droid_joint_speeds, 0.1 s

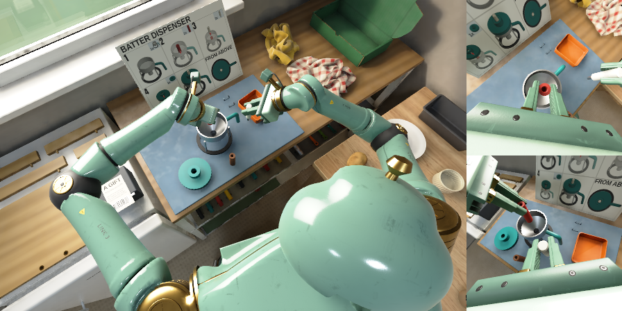R joints 59 35 -49 113 -143 81 -16, 523 -56 206, 43 60 -68, 81 -58 0, 17. L joints 95 33 -90 101 -127 74 11, 556 66 196, 40 -33 -86, -64 -77 0, 21. Torso joints 351. Base. Camera 106 109 877, 38 -10 -92, -30 -95 -2

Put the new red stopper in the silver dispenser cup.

[0.00, 0.00, 0.00, 0.00, 0.00, 0.00, 0.00, 1.00, -0.13, -0.04, -0.05, -0.01, -0.13, -0.10, 0.10, 1.00, 0.000, 0.000, 0.000, 0.00]
